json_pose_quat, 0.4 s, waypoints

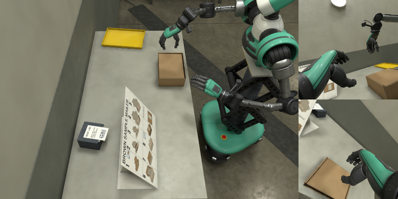R 567 40 252, -5 -1 -100, 100 7 -5, 52, tips 15 14 124, 21 80 125, 4 81 125, -12 81 121, -28 83 109. L 424 280 206, 65 -61 -46, -58 -1 -81, 70, tips 15 -4 124, 21 -89 125, 4 -89 125, -12 -90 122, -28 -91 109. Base. Camera 678 1224 1208, 1 -63 -77, -100 -1 0
{"right": {"position": [0.567, 0.040, 0.252], "rotation": [0.014, -0.683, -0.730, 0.019], "gripper": 0.052, "thumb": [0.015, 0.014, 0.124], "index": [0.021, 0.080, 0.125], "middle": [0.004, 0.081, 0.125], "ring": [-0.012, 0.081, 0.121], "little": [-0.028, 0.083, 0.109]}, "left": {"position": [0.424, 0.280, 0.206], "rotation": [0.103, -0.494, 0.696, -0.511], "gripper": 0.070, "thumb": [0.015, -0.004, 0.124], "index": [0.021, -0.089, 0.125], "middle": [0.004, -0.089, 0.125], "ring": [-0.012, -0.090, 0.122], "little": [-0.028, -0.091, 0.109]}, "base": [0.000, 0.000, 0.000]}

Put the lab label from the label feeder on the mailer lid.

{"right": {"position": [0.621, 0.056, 0.316], "rotation": [0.021, -0.669, -0.743, 0.018], "thumb": [0.015, 0.013, 0.124]}, "left": {"gripper": 0.069}, "base": [0.001, 0.001, 0.000]}
